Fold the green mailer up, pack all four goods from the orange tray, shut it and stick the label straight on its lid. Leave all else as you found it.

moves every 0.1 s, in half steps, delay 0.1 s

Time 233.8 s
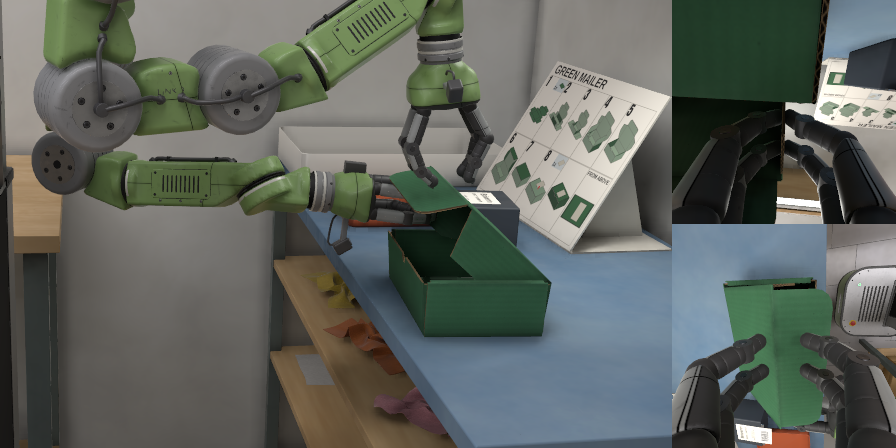C516 R543588613510599501401511488043t518470647i518529646m482530646r482470647e474556581 L542607651599509514486503599000t519505645i518493646m482493646r482505646e408600668

R499522498498500515500
R499522498498500513500
R499520498498500513500
R500512500
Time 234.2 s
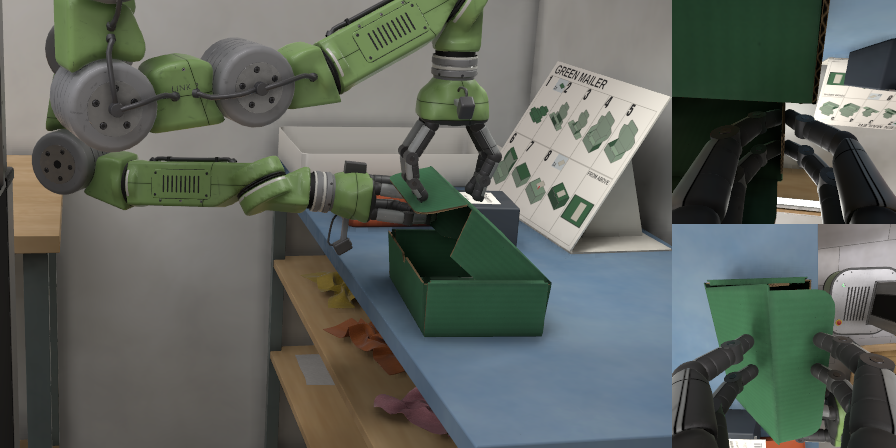C516 R544593613500600500401500488060t518462647i518538646m482537646r482463647e478554582 L542607651599509514486503599000t519505645i518493646m482493646r482505646e408600668

Rm500501501 L500498500
Rm500501501
hold
Lt499478487i500533478m500533478r500467478
R497502499500500500500 Lt500492496i500512494m500513494r500487494
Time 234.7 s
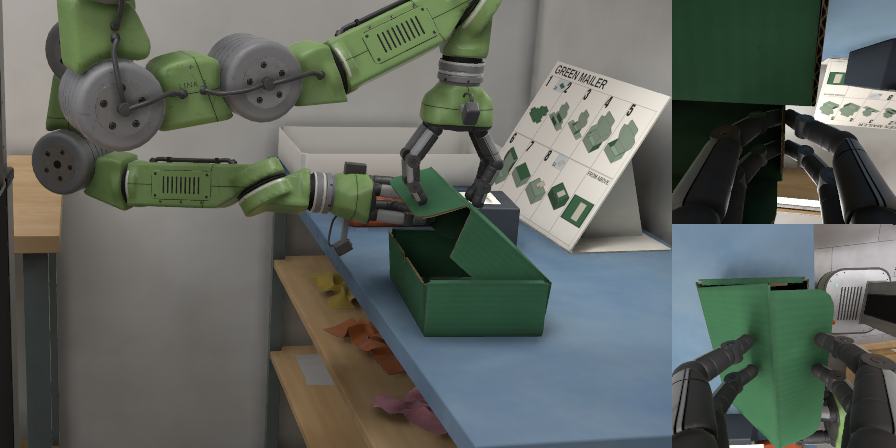C516 R544594613497600500401497488060t518462647i518539646m482538646r482463647e478553582 L542608651599509513486503599000t519505645i518493646m482493646r482505646e408600668

L497500499t500501500i500499500m500500501r500500501
L496506499t500501500m500499500r500501500
L493510498t500501500i500498500m500499500r500502500
L482510497t500501499i500498500m500499499r500502499
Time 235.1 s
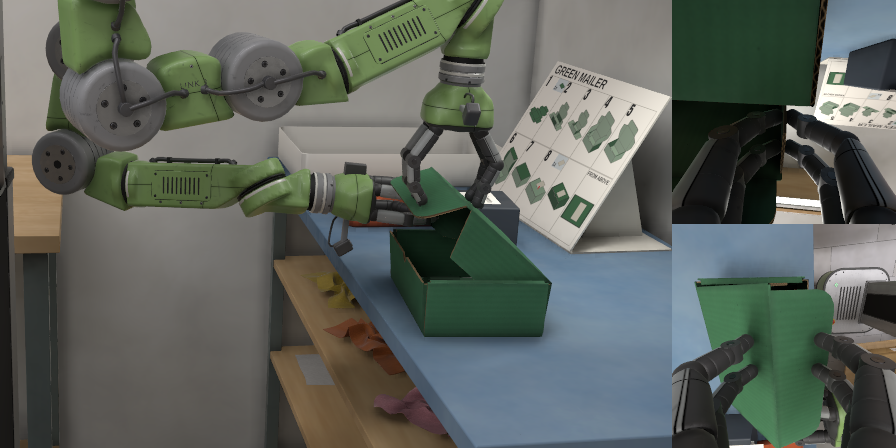C516 R544594613496600500401496488060t518462647i518539646m482539647r482463647e478553582 L542608651599508514486503599001t519508646i518491646m482490647r482507647e407600668

R497500499 L472508496t500505499i500495500m500495499r500507499
L465504494t500512499i500490500m500489499r500513499
L465500494t500513500m500490500r500511500
L465496494t500507501m500494501
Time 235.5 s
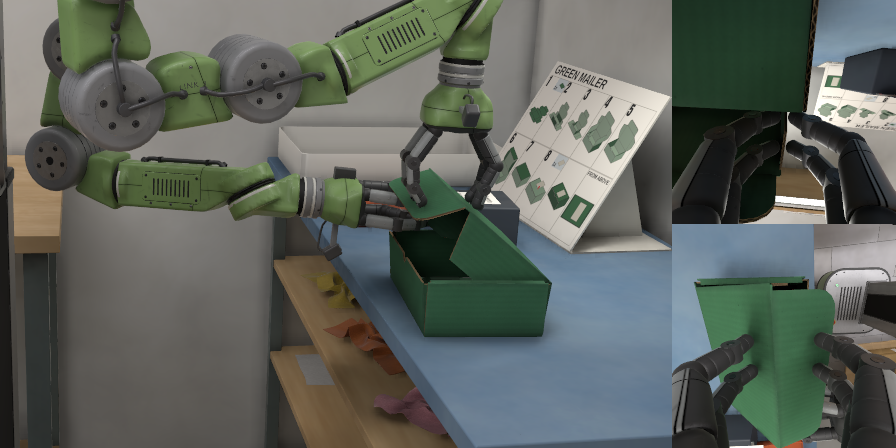C516 R544594612497600499401497488060t518462647i518539646m482539647r482463647e478554582 L537610650599509513486504599015t519516646i518485646m482484646r482515646e403599671

Rm500499500 L465498496t500501501m500498501
L465498496i500498501
L465498496
L474498496
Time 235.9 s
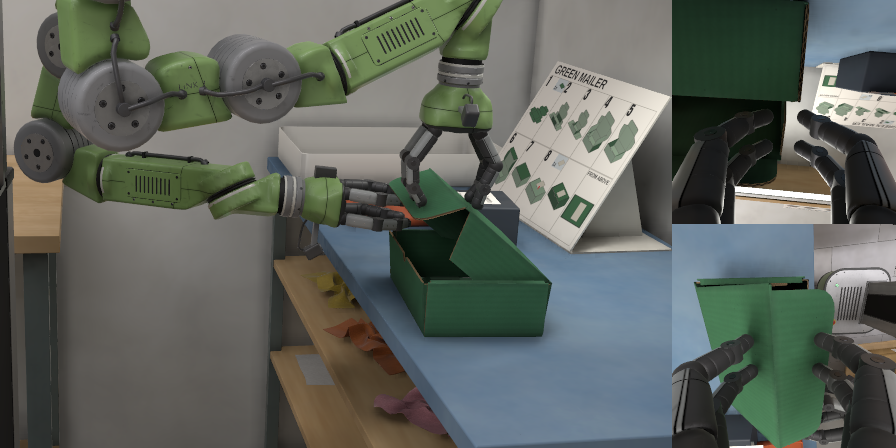C516 R544594613497600499401497488060t518462647i518539646m482539647r482463647e478554582 L530609650599509513486504599024t519520647i518480646m482480647r482519646e398597675

L484498503500498500500
Rm500499499 L488496529501492504500
L486492557502488508500
Rm500498499 L485488572503484510500
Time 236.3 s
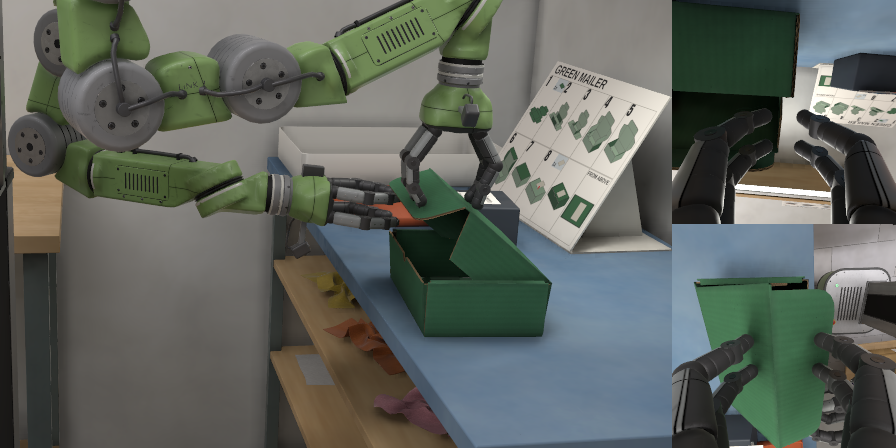C516 R544594613497600499401497488060t518462647i518539646m482539647r482463647e478554582 L526609653598511517483503598024t519520647i518480647m482480647r482519646e395595675

L484490576501484510500
Rm500500501 L484490574501482510500
L486490569500484508500
L490492543502490506500
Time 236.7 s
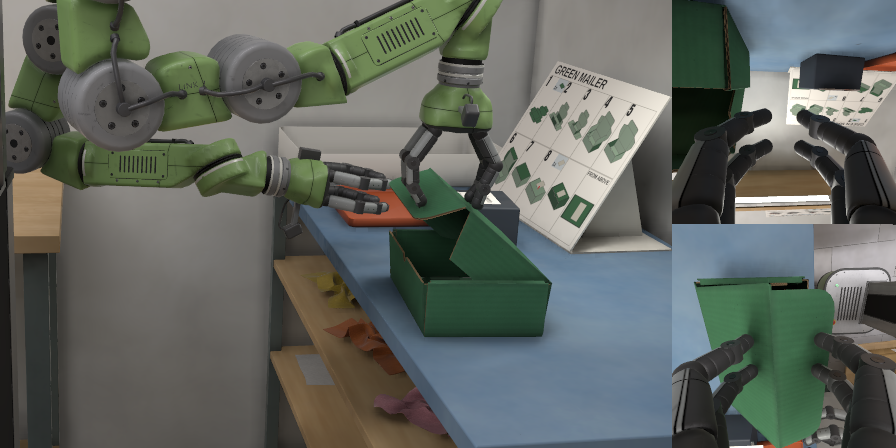C516 R543594613497600499401497488060t518462647i518539646m482538646r482463647e478554582 L523607669594518528472500596024t519520647i518480647m482480647r482519646e389594670

L497496516
L498498501500498500500
hold
hold
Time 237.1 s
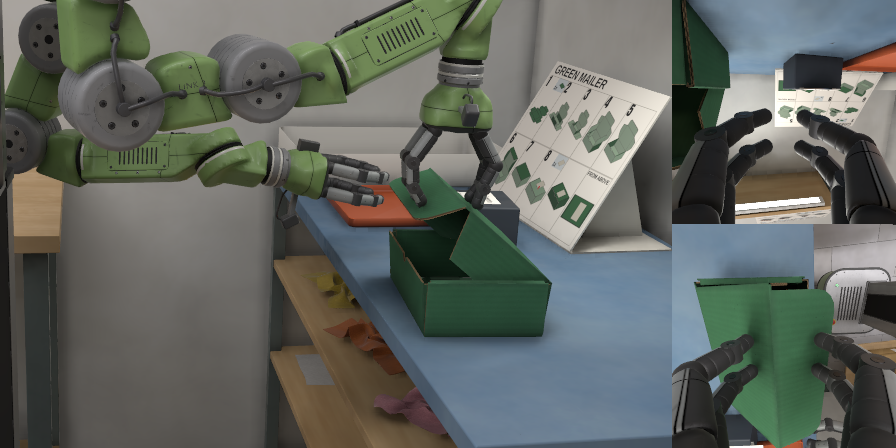C516 R544594613497600499401497488060t518462647i518539646m482538647r482463647e478554582 L522607673593520531469500595024t519520647i518480647m482480647r482520646e388593669

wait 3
Rm500500499
hold
hold
L516476510496500514500
L533454519492500528500
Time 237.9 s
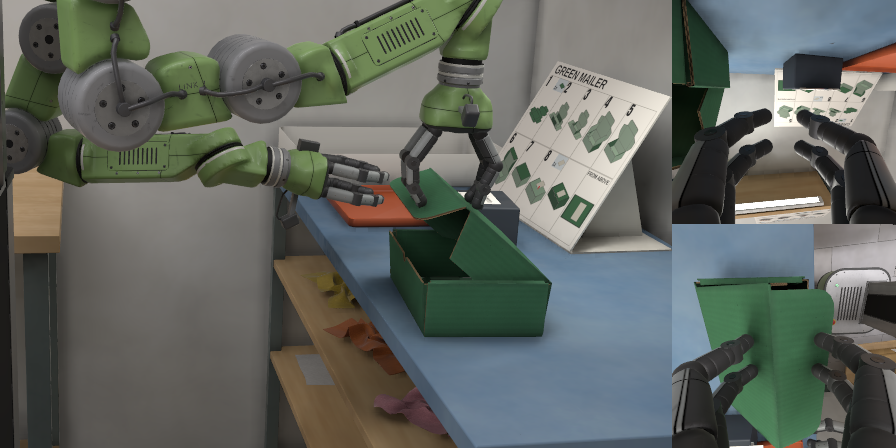C516 R543594613497600499401497488060t518462647i518539646m482538646r482463647e478554582 L523606674592523531468500595024t519520647i518480647m482480647r482520646e390594668

Rm500500501 L544440520490504535500
L545444515491506537500
L547446515491506537500
L547450510491506538500
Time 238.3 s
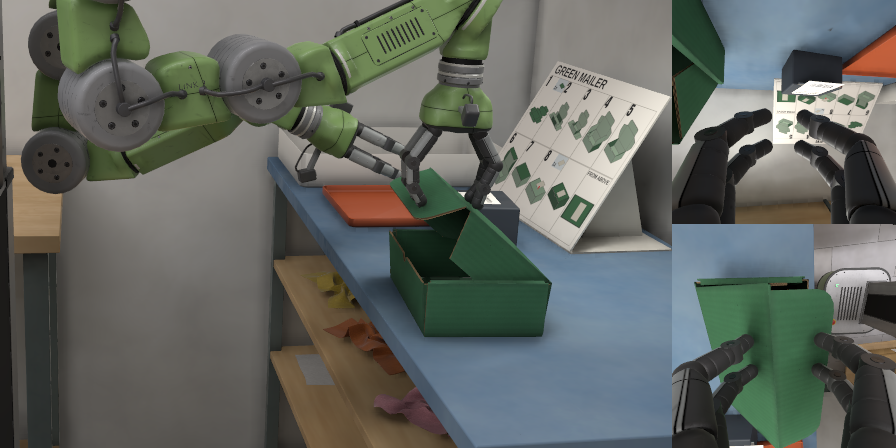C516 R544594613497600499401497488060t518462647i518539646m482538647r482463647e478554582 L533595678585547526471499596024t519520647i518480647m482480647r482520646e411600661

L553464502491508538500
L558476492491512537500
L563482488492514536500
L563484487494514535500
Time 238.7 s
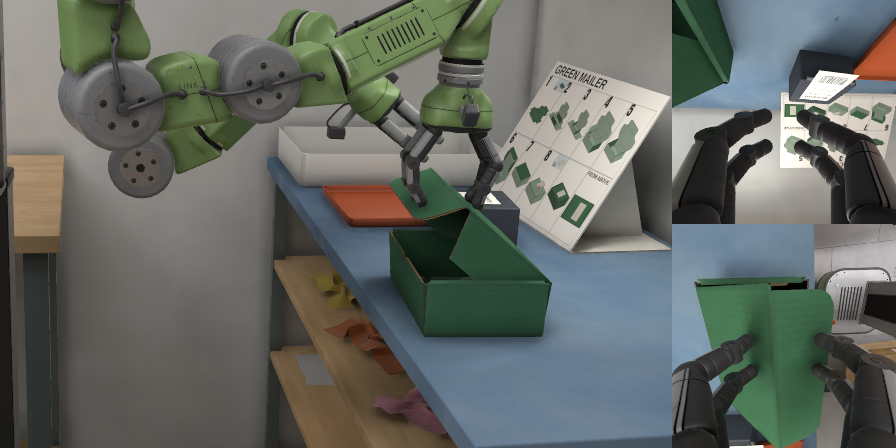C516 R544594613497600499401497488060t518462647i518539646m482538647r482463647e478554582 L545590678571568516479499598024t519520647i518480647m482480647r482520646e442597663

L565484486492512536500
L564486482492512536500
L565492467494510533500
Rm500499499 L565502448495508531500
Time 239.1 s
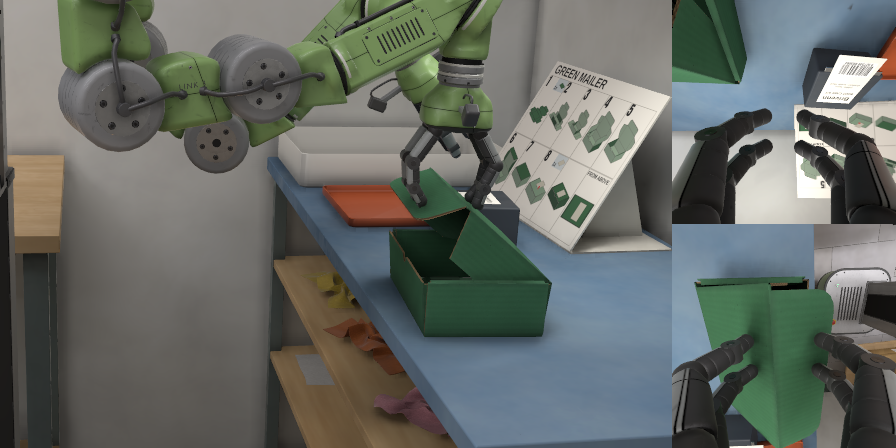C516 R544594613497600499401497488060t518462647i518539646m482538647r482463647e478554582 L559588673553584507488499599024t519520647i518480647m482480647r482520646e467585664

L566512431495502531500
L569518420496500528500
L567522414498500528500
L563526413498500526500
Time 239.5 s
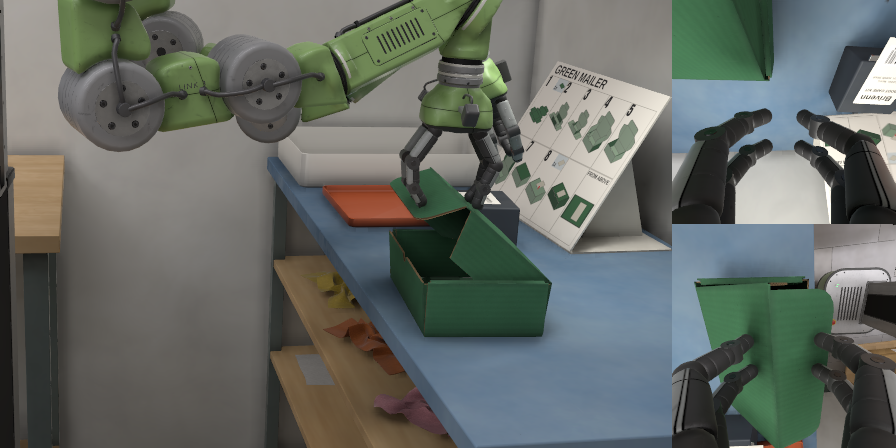C516 R544594613497600499401497488060t518462647i518539646m482538646r482463647e478554582 L573592658534594505489499599024t519520647i518480647m482480647r482520646e485572658

L552536412497500524500
Rm500500501 L541546412496500520500
Ri500499500 L535554411497500518500
L531558417497500516500
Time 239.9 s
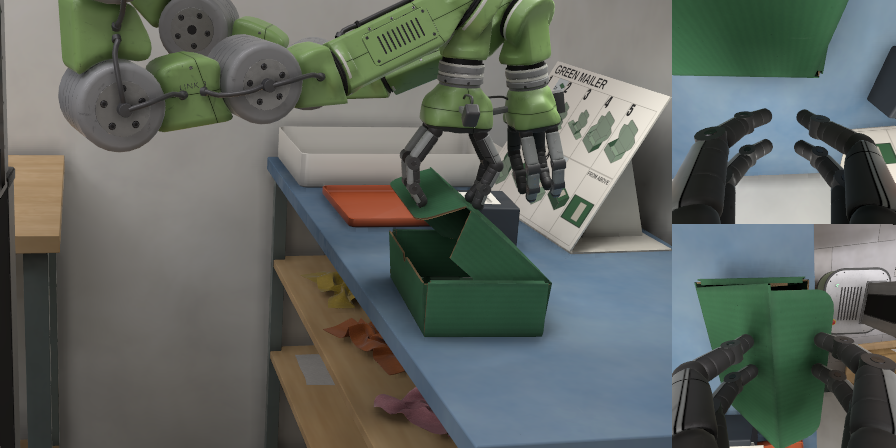C516 R544594612497600499401497488060t518462647i518539646m482538646r482463647e478554582 L583601640517599503489499599024t519520647i518480647m482480647r482520646e498557650

L514562445
L497564478
L489570497
L488566502
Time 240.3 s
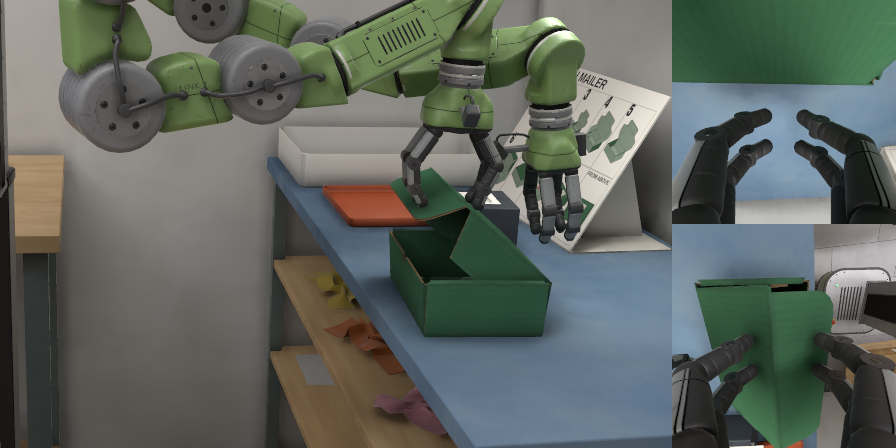C516 R544594612497600500401497488060t518462647i518538646m482538647r482463647e478554582 L584614633513599502489499599024t519520647i518480647m482480647r482520646e500554647

L481546500
L477524499
L483508499
L492500500
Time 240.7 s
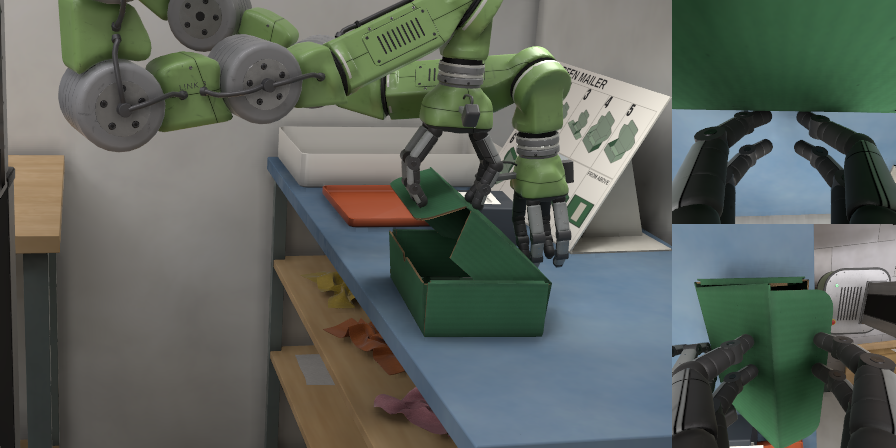C516 R544594612497600500401497488060t518462647i518538646m482538647r482463647e478554582 L581621633514599502489500599024t519520647i518480647m482480647r482520646e497561647

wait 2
Rm500500499
hold
Rm500499499
L496498501
hold
Rm500500501
L496498501
hold
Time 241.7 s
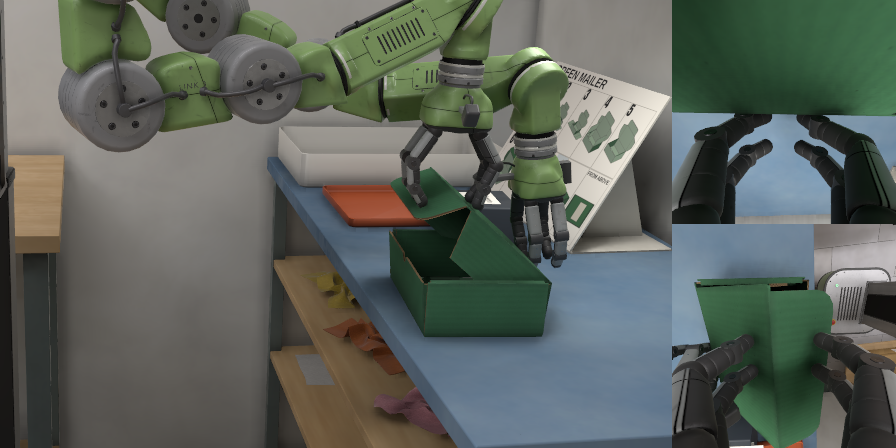C516 R544594612497600499401497488060t518462647i518538646m482538646r482463647e478554582 L581621633514599502489500599024t519520647i518480647m482480647r482520646e497561647

R496502499501500491500
R491506499502500480500
R487510500504500472500
R489512499502500468500
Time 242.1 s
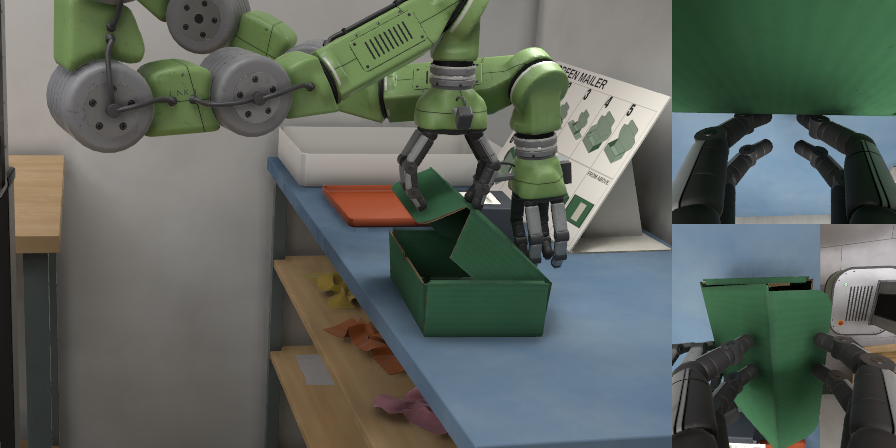C516 R543596612508600501401508488060t518462647i518538646m482538647r482462647e472561580 L581621633513599502489500599024t519520647i518480647m482480647r482520646e496561647

R493514498502500468500
R500520500502500468500
R508524500503500470500m500501500
R511526501502500474500
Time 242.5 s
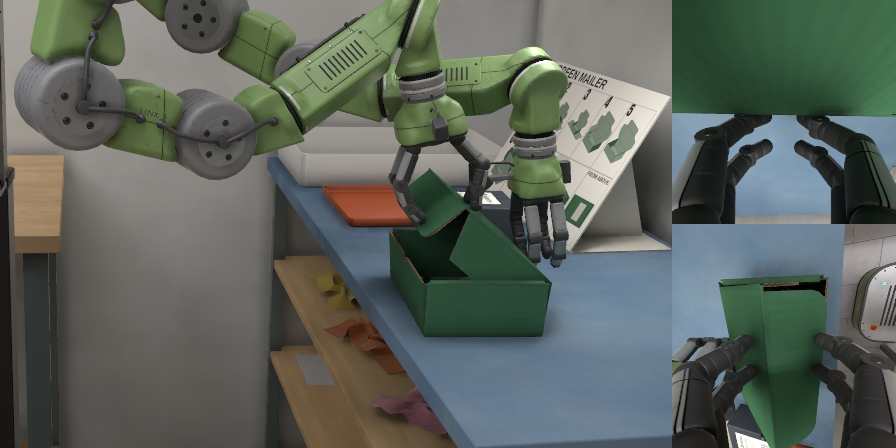C516 R544599612530595504405530489060t518462647i518538646m482538647r482462647e463573578 L581620633514599502489500599024t519520647i518480647m482480647r482520646e497561647

R513526500501500483500 Li500500499
R513528502
R513528502m500499500
R509530501501500502500
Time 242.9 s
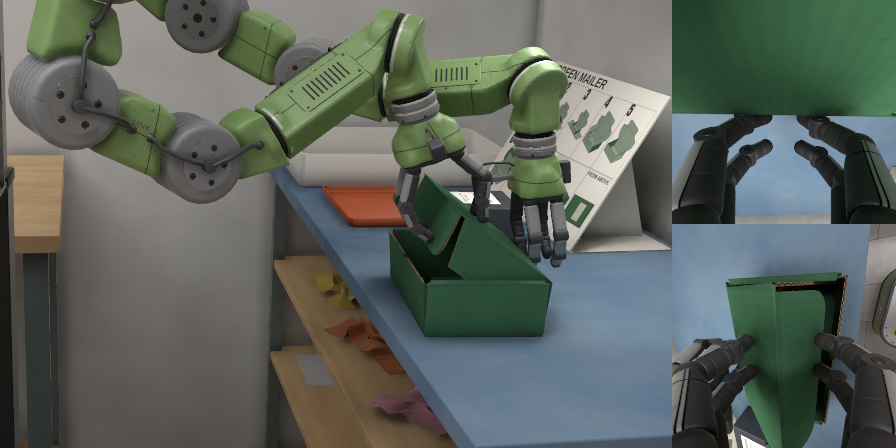C516 R547604613536593504408537489061t518462647i518539646m482539647r482462647e462578577 L581620633514599502489500599024t519520647i518480646m482480647r482520646e497561647

R503530501i500499501
R496530499
R487524500501500496500
R479514498500500494500i500497500m500496499 Li500500501
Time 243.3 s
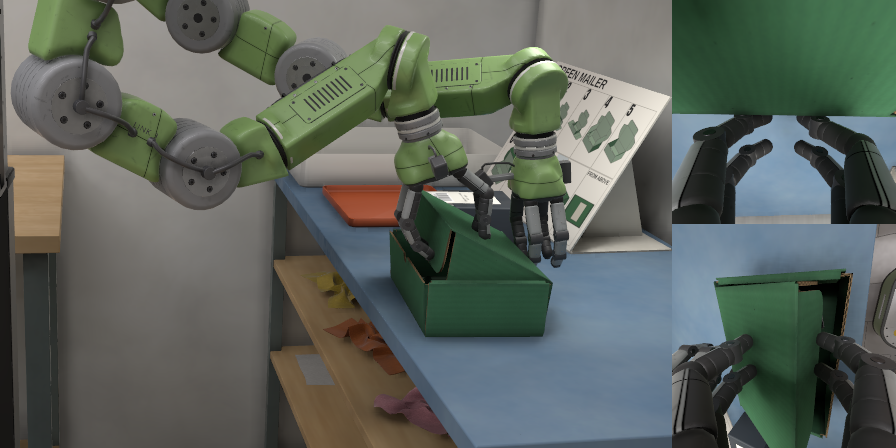C516 R546609613537593505408537489064t518461647i518541647m482541647r482461647e460580576 L581620633514599502489500599024t519520647i518480646m482480647r482520646e497561647

R472504496t500505499i500494499m500494499r500506499
R470498497499500498500t500509499i500491499m500491499r500513499
R468494498m500492499r500514498
R466494498499500498500
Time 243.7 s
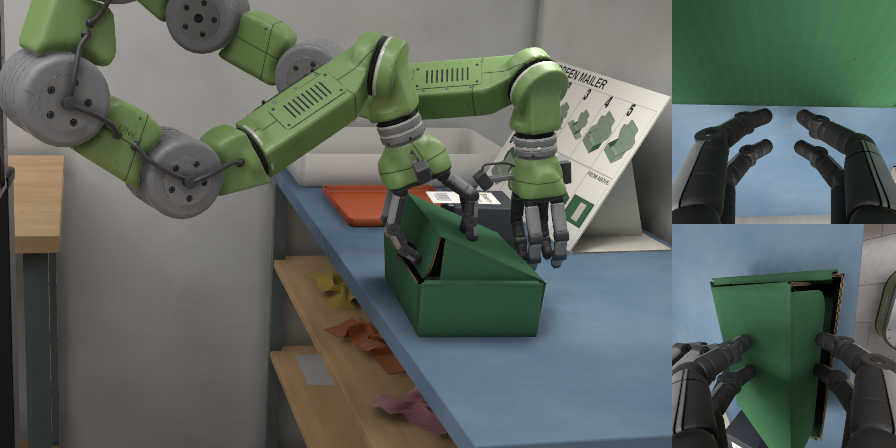C516 R541610612539592504409539489060t518463646i518539647m482538646r482462647e454582573 L581621633513599502489500599024t519520647i518480647m482480647r482520646e497561647

R468498498501500496500i500493499r500509499
R472510498501500489500i500494499
R479522498502500485500m500495500
R485528498503500482500
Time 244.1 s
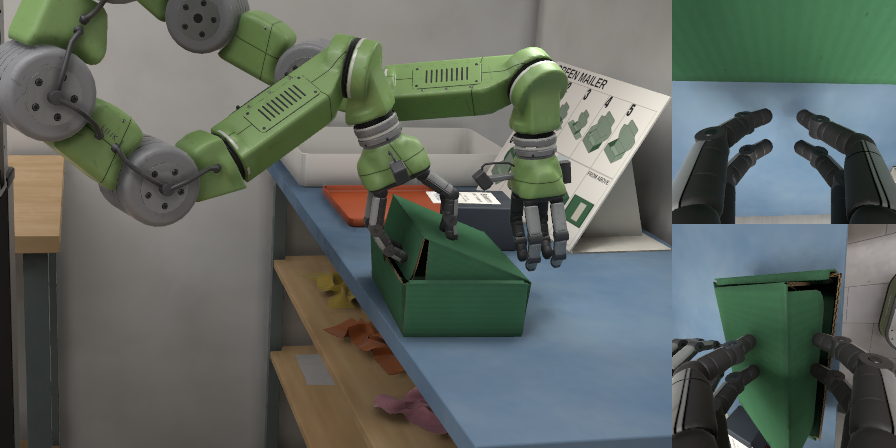C516 R536611612546589505412546490056t518464646i518536646m482536646r482465646e447584570 L581621633514599502489500599024t519520647i518480647m482480647r482520646e497561647

R491532499502500480500m500496500
R493534498500500481500t500502500i500499500m500499500r500504500
R493544498502500485500t500501500i500503501r500502500 L498498501
R497556499500500487500i500506501m500506501r500502500
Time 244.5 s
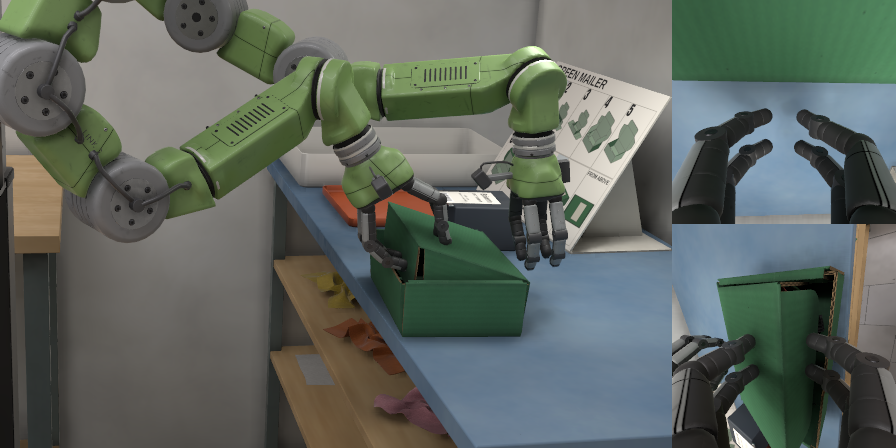C516 R534613611557582507418557491049t518463647i518528644m482528644r482463647e440588565 L580620633514599502489500599024t519520647i518480647m482480647r482520646e497560647

R502566499500500485500t500501500i500510502m500509502r500502499
R504578499500500481500m500513503
R506580498501500483500t500502500i500518505r500503500
R509504501499500503500m500522505r500503500
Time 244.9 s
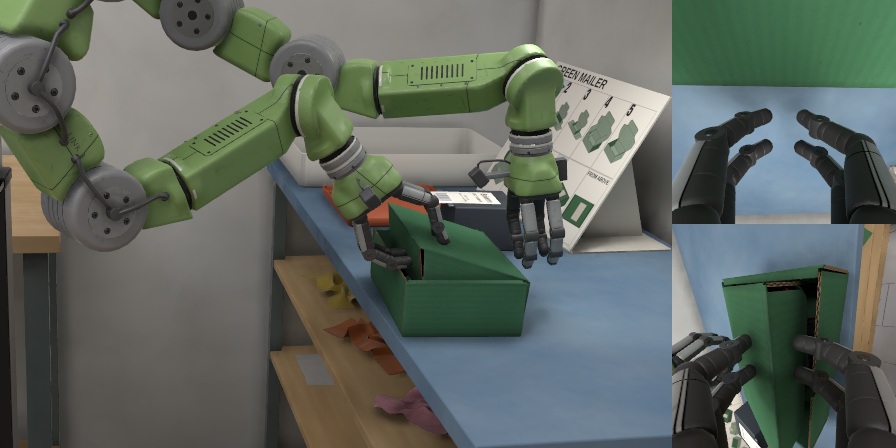C516 R533614611565575509425566492039t518459647i518514640m482514641r482460647e435590562 L579619633514599502489500599024t519520647i518480647m482480647r482520646e497560647

R511502503499500504500i500525507 L509508503
hold
hold
hold
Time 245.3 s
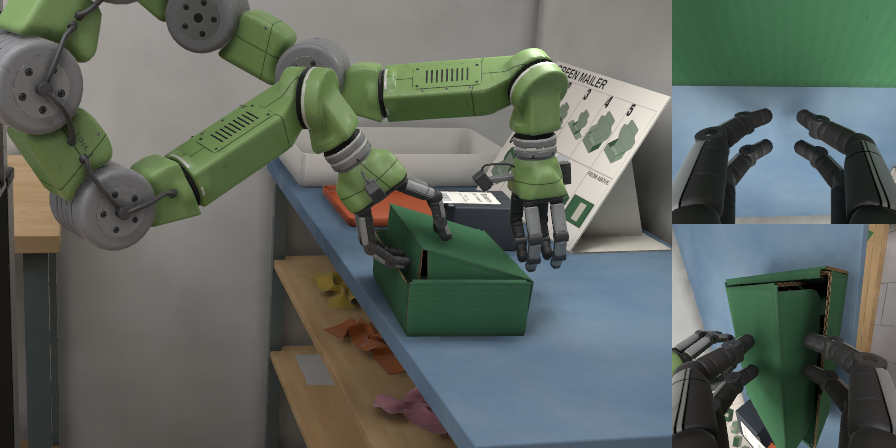C516 R535612612562578509423563492049t518463647i518528645m482529645r482463647e437589563 L581621633513599502489500599024t519520647i518480647m482480647r482520646e497560647

Rm500510502
R500520500
R502518499
R500516500
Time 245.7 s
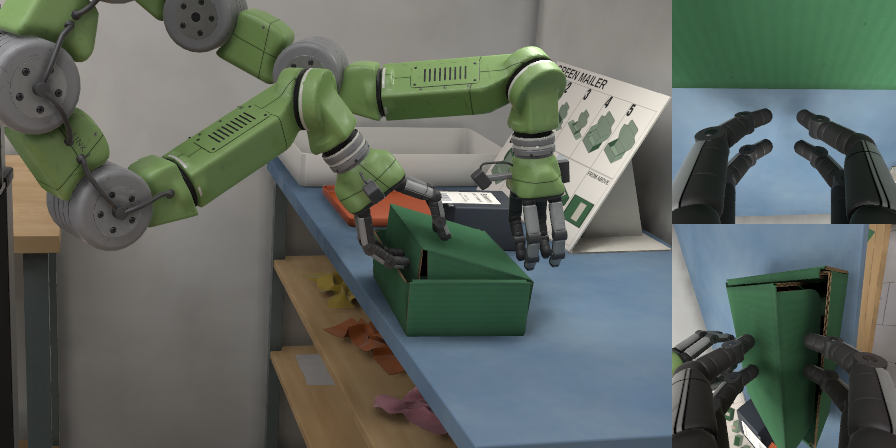C516 R535612612563577509423564492049t518463647i518528645m482529645r482464647e437589563 L581620633514599502489500599024t519520647i518480647m482480647r482520646e497560647

R500514500
R500512500
R499510498
hold
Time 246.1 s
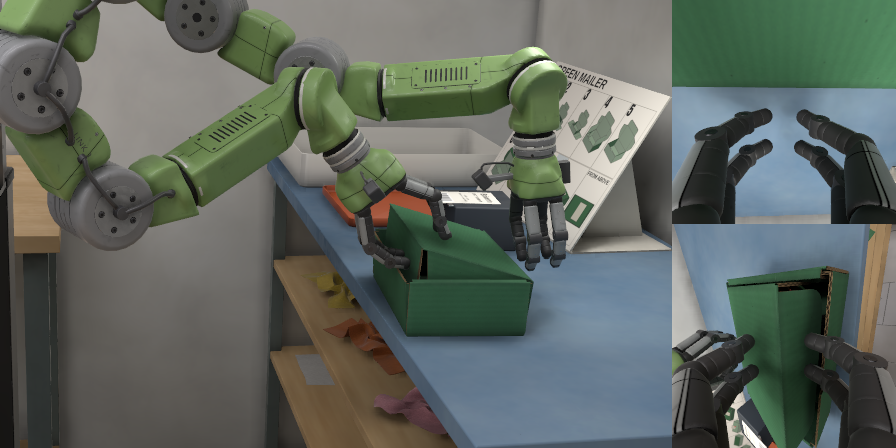C516 R535612612563577509423564492050t518463647i518529645m482530646r482464647e437589563 L581620633514599502489500599024t519520647i518480647m482480647r482520646e497561647

R497508499
R497508499
Rt500499500r500498500
R497508499498500501500i500510501m500509501 L496498499
R496506499497500509500i500511501m500510501 L489498499
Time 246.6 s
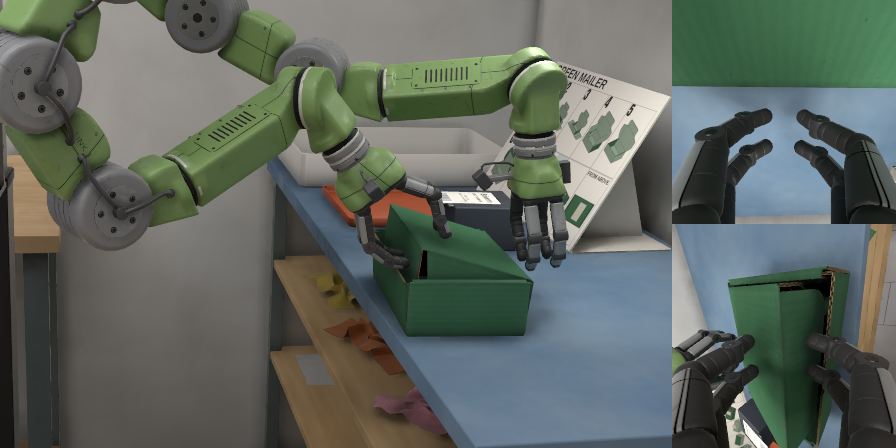C516 R535611612563577509424564492052t518463647i518531646m482532646r482463647e437589563 L581620633514599502489500599024t519520647i518480647m482480647r482520646e497561647

R494502500495500516500i500513501m500511501 L482500502500498500500
R494500500496498520500i500513502m500512501 L480500502
R494500500494498521500i500512501m500511501 L478498503500498500500
R491498499494500521500i500511501m500509500 L477498501
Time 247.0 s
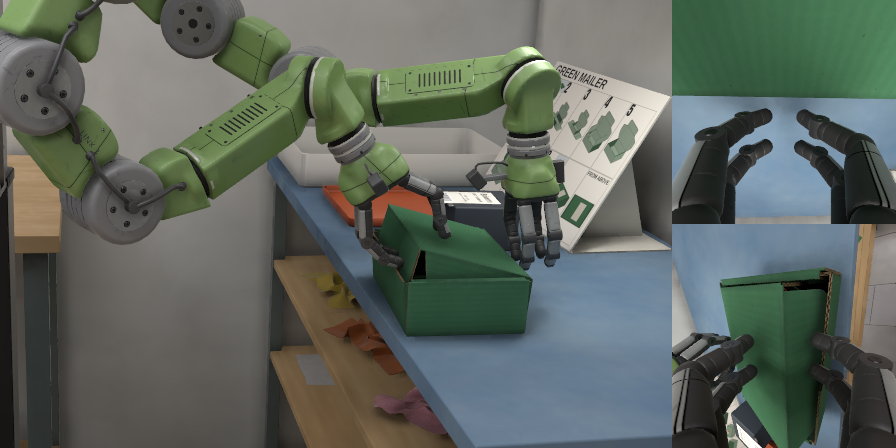C516 R534611612554584507417555490059t518462647i518537647m482537647r482462647e442586567 L578620633514599502488500599024t519520647i518480647m482480647r482520646e493565647

R489496499496500522500 L479500500500498500500
R487492498498500521500i500506500m500505500
R487492498498500520500i500502500m500501500 L494498500
R494492500i500494500m500495500
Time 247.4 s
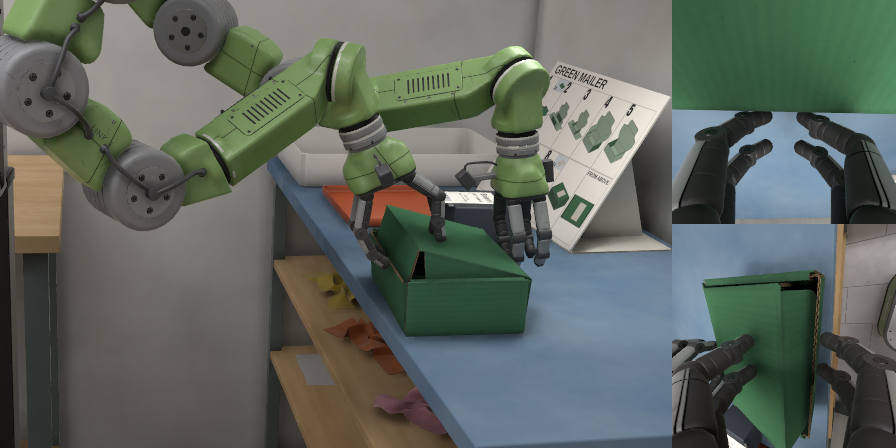C516 R531610611541591505410541489068t518462647i518546647m482545647r482462647e447583570 L575620633514599502487500599024t519520647i518480647m482480647r482520646e491568648

R498496501499500504500i500493500m500494500
Ri500493500m500494500
Rm500497500
hold
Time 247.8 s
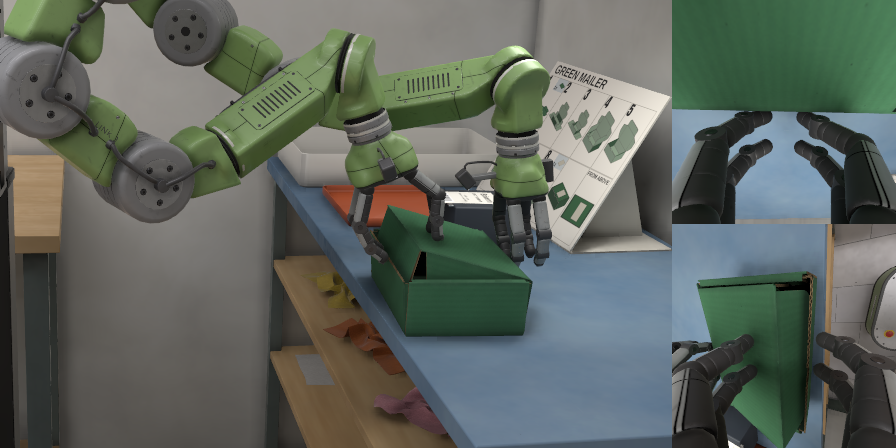C516 R531610611538592504408538488061t518462647i518539647m482539647r482462647e448582570 L575620633514599502487500599024t519520647i518480647m482480647r482520646e491568648

hold
L500500500
hold
hold
hold
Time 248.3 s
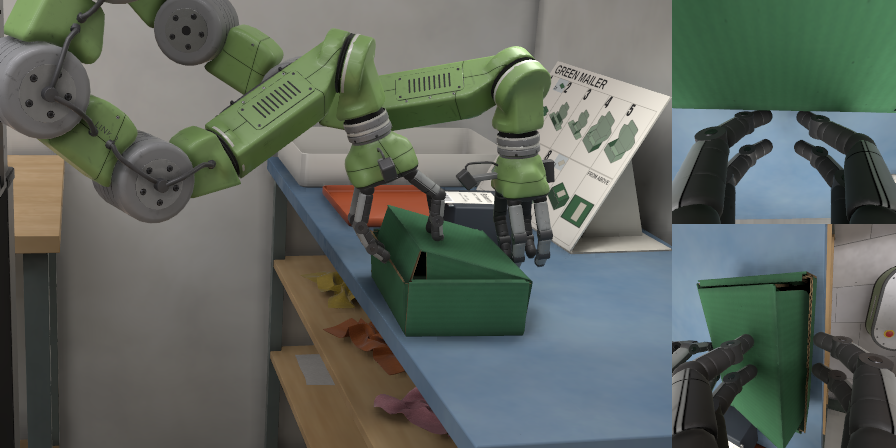C516 R531610611538592504408538488060t518462647i518538647m482539647r482462647e448582570 L575621633514599502487500599024t519520647i518480647m482480647r482520646e491568648

R496500501
R494504500
R494508500
R494510500
R494510500500498500500
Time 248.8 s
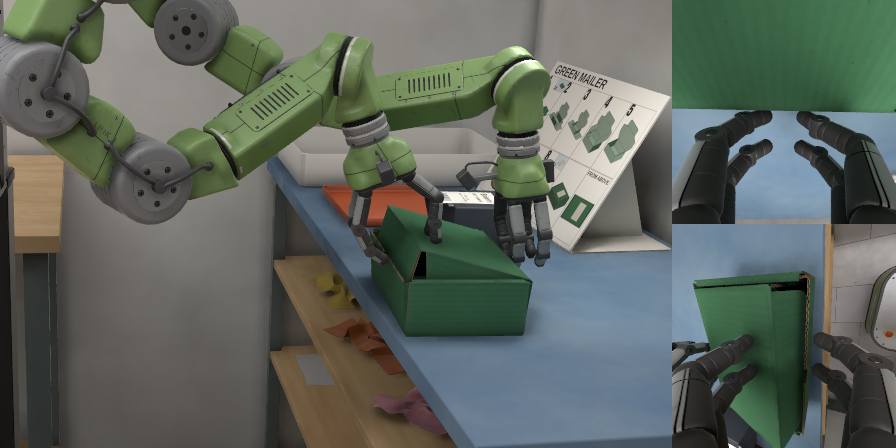C516 R530611611538592504408538488060t518462647i518538647m482539647r482461646e447583570 L575620633514599502487500599024t519520647i518480647m482480647r482520646e491568648

R494512500r500501500
R494514500
R494514500
R494514500r500502500
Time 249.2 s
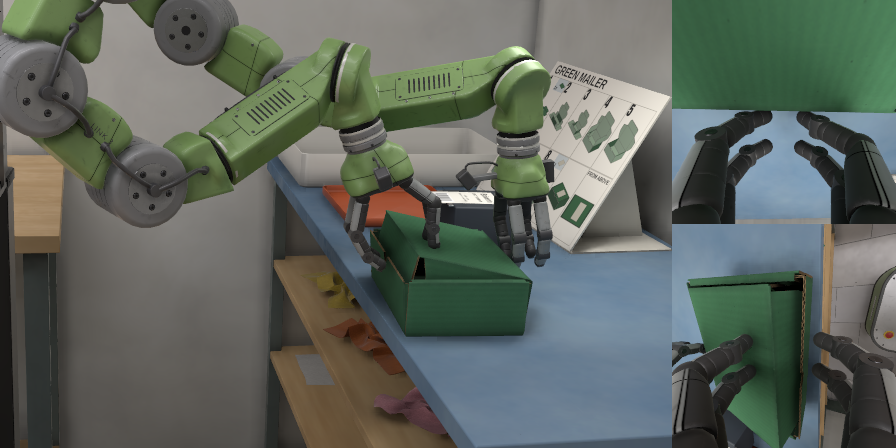C516 R530613611538592505409538488061t518461647i518538647m482539647r482460646e445583569 L575621633514599502487500599024t519520647i518480647m482480647r482520646e491568648

R494514500t500502500r500503500
R494516500
R496520499r500505501
R496524499
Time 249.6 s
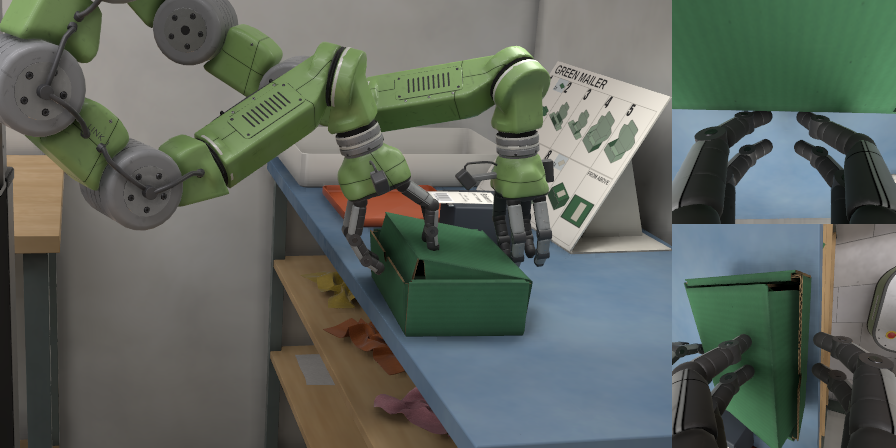C516 R529614611540592505409540488062t518460647i518538647m482539647r482459646e444584568 L575620633514599502487500599024t519520647i518480647m482480647r482520646e491568648

R500500500500500500500t501505500r500507501
R500498500497500505500
R500500500497500505500r500508500
hold
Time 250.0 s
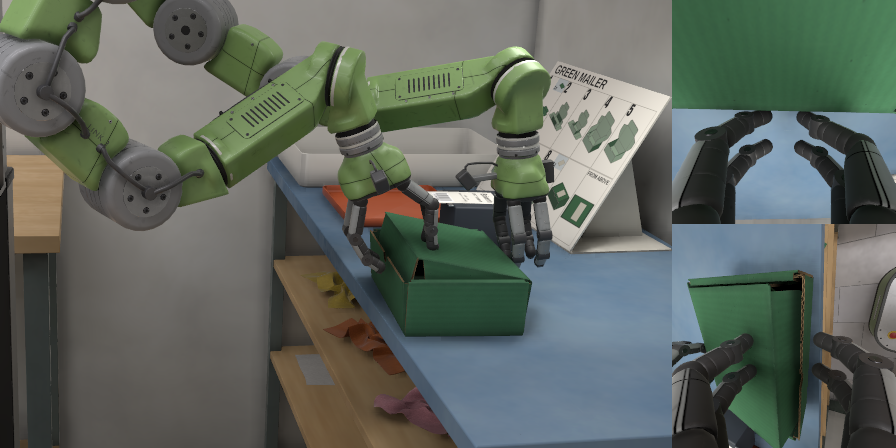C516 R530613611540592505409540488059t519463647i518538647m482539647r482462647e445584569 L575621633514599502487500599024t519520647i518480647m482480647r482520646e492568648

hold
hold
R501490502499500498500t499503499
R507478502500500492500t499502499r500506499
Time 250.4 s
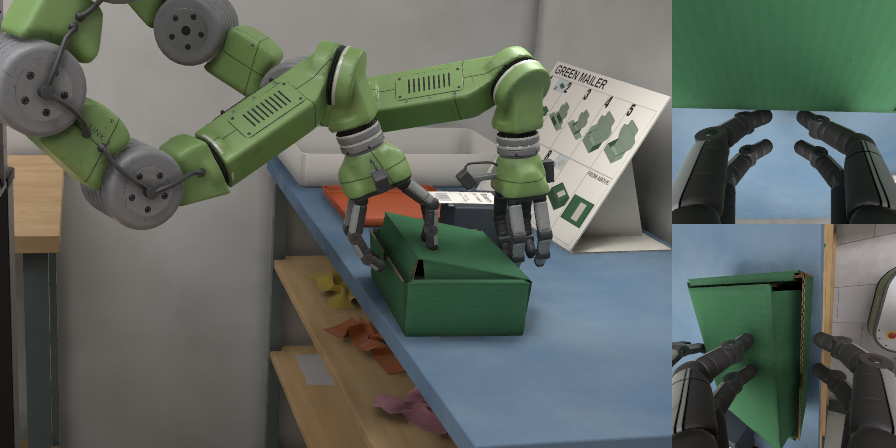C516 R530613611540592505409540488059t519463647i518538647m482539647r482463647e445584568 L575620633514599502487500599024t519520647i518480647m482480647r482520646e491568648

R511466503502502487500r500503499
R511468503502502487500t500498501r500498500
R514484504501500491500r500496500
R518504503t500498500r500496500
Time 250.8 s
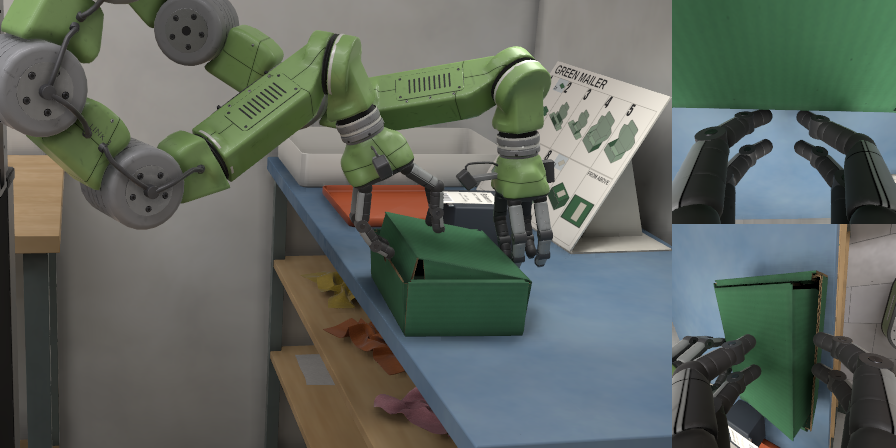C516 R533607612547588506413548489059t518463647i518538647m482539647r482465647e445584569 L575620633514599502487500599024t519520647i518480647m482480647r482520646e491568648

R520512502t500499500
R520508502
R513498502
R509486503
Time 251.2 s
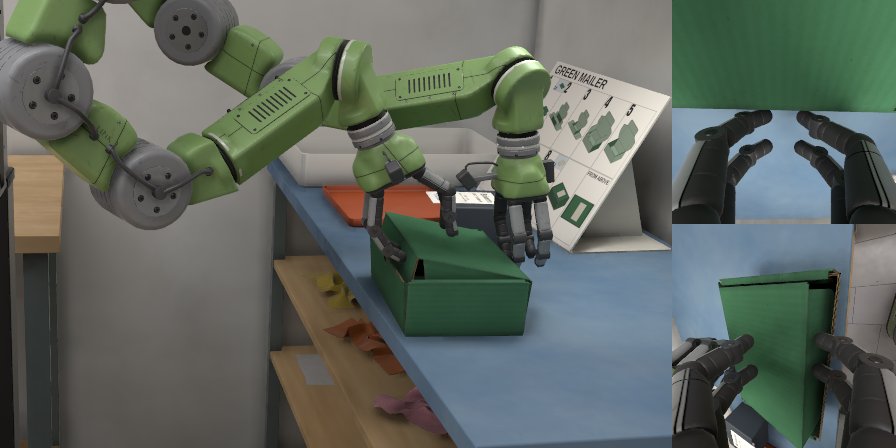C516 R537609612547588506413547489060t518462647i518538647m482538647r482462646e447584570 L575621633514599502487500599024t519520647i518480647m482480647r482520646e491568648

R505478503
R504476501i500500499
R504474501501500502500
R507474502499500504500
